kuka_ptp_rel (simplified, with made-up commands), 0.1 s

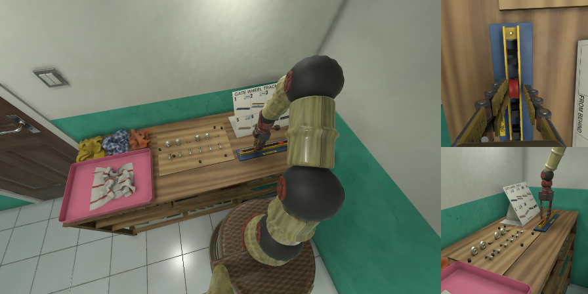R joints 20 17 38 98 0 27 -111, 501 -173 68, 0 0 -100, 100 0 0, 31. Torso joints 255. Base. Camera 43 173 932, 50 -13 -85, -25 -97 0

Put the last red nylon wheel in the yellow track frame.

PTP_REL {A1 0.01, A2 -0.59, A3 -0.27, A4 0.29, A5 0.00, A6 0.55, A7 -0.01}
